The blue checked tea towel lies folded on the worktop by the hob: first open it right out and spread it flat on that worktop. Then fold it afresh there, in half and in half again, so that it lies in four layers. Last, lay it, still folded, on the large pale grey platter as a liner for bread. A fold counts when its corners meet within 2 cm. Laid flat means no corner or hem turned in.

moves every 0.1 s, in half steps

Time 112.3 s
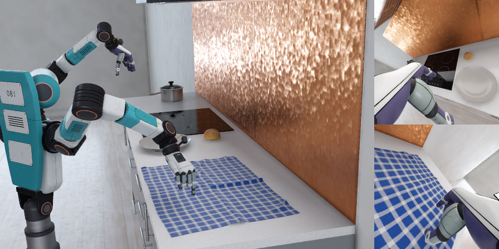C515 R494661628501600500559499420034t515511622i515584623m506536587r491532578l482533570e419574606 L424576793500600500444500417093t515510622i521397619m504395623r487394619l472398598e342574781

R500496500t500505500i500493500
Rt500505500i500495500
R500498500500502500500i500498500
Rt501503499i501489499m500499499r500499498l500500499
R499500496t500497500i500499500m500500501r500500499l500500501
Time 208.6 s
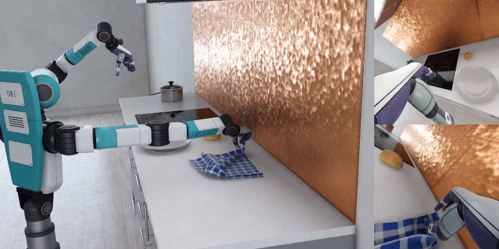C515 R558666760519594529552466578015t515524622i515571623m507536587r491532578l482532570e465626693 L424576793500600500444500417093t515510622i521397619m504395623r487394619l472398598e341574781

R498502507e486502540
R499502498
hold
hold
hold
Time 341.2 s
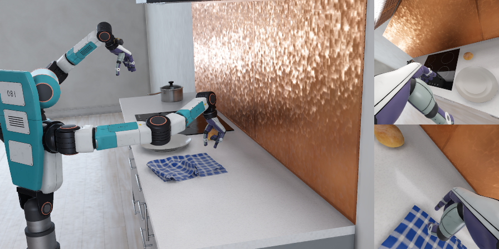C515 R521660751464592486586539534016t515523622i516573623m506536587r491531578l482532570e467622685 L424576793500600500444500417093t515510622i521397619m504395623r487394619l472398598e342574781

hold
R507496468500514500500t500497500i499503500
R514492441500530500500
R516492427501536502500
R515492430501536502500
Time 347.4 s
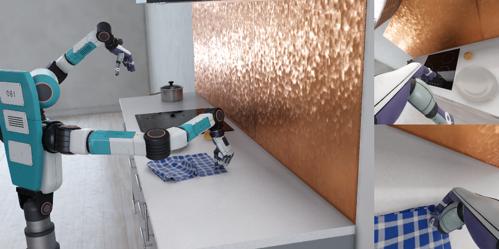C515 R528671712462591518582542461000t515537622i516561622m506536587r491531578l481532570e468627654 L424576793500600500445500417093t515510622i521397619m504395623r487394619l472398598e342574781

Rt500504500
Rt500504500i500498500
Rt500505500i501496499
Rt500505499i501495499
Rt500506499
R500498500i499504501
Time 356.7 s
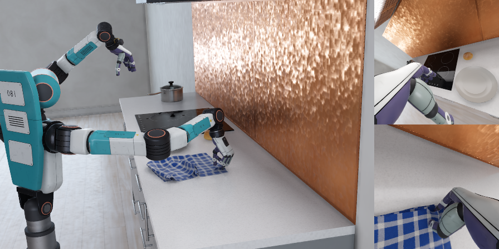C515 R528672711462591518582542461006t515529622i515565623m506537587r491531578l482532570e468627653 L425576793500600500444500417093t515510622i521397619m504395623r487394619l472398598e342574781

R497498499t500503501i500498500
Rt501506500i501495499
R499500504t500506499
Rt500506500i500498500
Rt500504500i500503501
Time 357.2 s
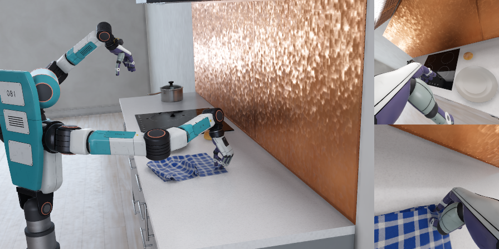C515 R528672712462591518582542461000t515536622i516561622m506537587r491531578l482532570e468627654 L424576793500600500444500417093t515510622i521397619m504395623r487394619l472398598e342574781

Rt500503500
Rt500504500i500499500
Rt500504500i500496499
Rt500504500i500495499
Rt500505500
Rt499505500i500499500
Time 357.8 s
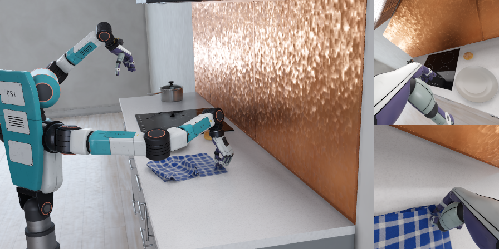C515 R528672712462591518582542461000t516541623i516558621m506537587r491531578l482532570e468627654 L424576794500600500445500417093t515510622i521397619m504395623r487394619l472398598e342574781

Rt499506499i500498499
R499498496t499507499i500497500
Ri500498500
Ri499505501
Ri500502501
Ri500498500
Rt499506498i500495499
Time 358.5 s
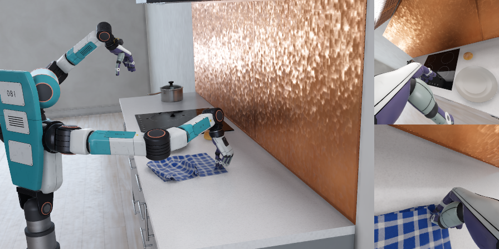C515 R528671712462591518582542461000t516542624i516558621m506538588r491531578l482532570e468627653 L424576793500600500444500417093t515510622i521397619m504395623r487394619l472398598e342574781

Ri500495499
Ri501496499
Ri501496499
Rt499504498i501496499
hold
Ri500496499
Rt499504498i500496499
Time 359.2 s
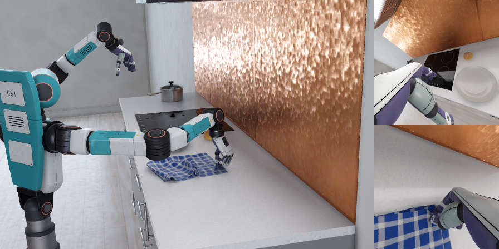C515 R528672712462591518582542461000t516541624i517554621m506538587r491531578l482532570e468627654 L424576793500600500444500417093t515510622i521397619m504395623r487394619l472398598e342574781

Ri500496499
Rt499504498i501496499
R500500500i501496499
Ri500499500
Rt500510496i501495498m500499498r500499498l500500499
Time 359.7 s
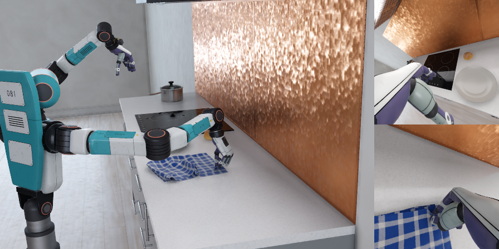C515 R528672712462591518582542461000t515540623i517553620m506537587r491531578l482532570e468627654 L424576793500600500444500417093t515510622i521397619m504395623r487394619l472398598e342574781

R499498498t501514494i502490496m501498496r500499496l501499496
Rt501514494r500499496l502499496
Rm501498496r500499496l502500496
Rm500498496r500499496l502500496
Rm500498496r500499496l501499496
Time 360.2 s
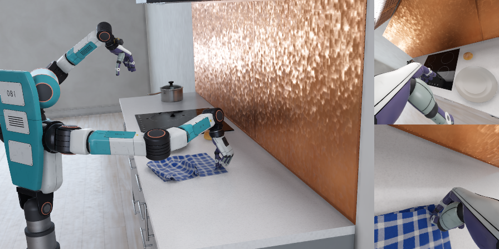C515 R528671712462591518582542461000t516541623i519553620m506536584r492530573l484532563e468627653 L425576793500600500444500417093t515510622i521397619m504395623r487394619l472398598e342574781

Rm500498496r500499496l501499496
Rm500498496r500499496l500499496
R500492500m500498496r500499496
R499482498m500498496r500499496l500500498
R500476494499500498500m501499496r500500496l500501498
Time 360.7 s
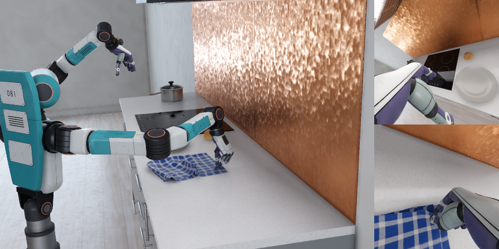C515 R528669711462591518582542461000t516541623i519553620m506535582r492528567l483530558e468626654 L424576793500600500444500417093t515510622i521397619m504395623r487394619l472398598e342574781

R503474491496500495500m501499496r500500496
R505476490495500491500m501499496
R505476490496500489500m500499496r500500497
R503482491497500490500m500499496
Rm500499496
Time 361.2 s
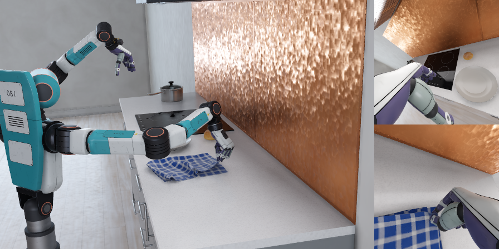C515 R529664709469594515585534460000t516541623i519553620m506535578r492528564l483531556e467625651 L424576793500600500444500417093t515510622i521397619m504395623r487394619l472398598e342574781

R499498498m500499496
Rm500499496
Rm500499496
R501502496497500497500m500499496
R506504492495500491500m501499496
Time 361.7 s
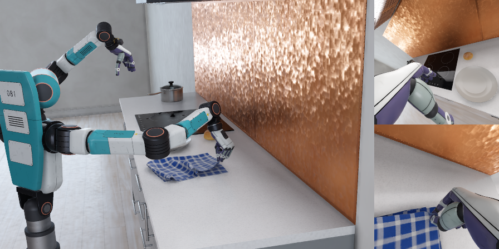C515 R530664708470594514585533459000t516541623i519553620m506534573r492528564l483531556e467625651 L424576793500600500444500417093t515510622i521397619m504395623r487394619l472398598e342574781

R509508489494500489500e498492488
R509512489497500490500e498496488
R505514490498500494500
R504520492499500496500
R502522493
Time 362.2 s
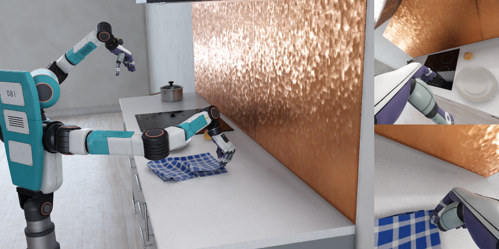C515 R532668706477597511587525459000t516541623i519553620m507533571r492528564l483531556e467625648 L424576793500600500444500417093t515510622i521397619m504395623r487394619l472398598e342574781

R502522493
R502516493
R501506497
hold
hold
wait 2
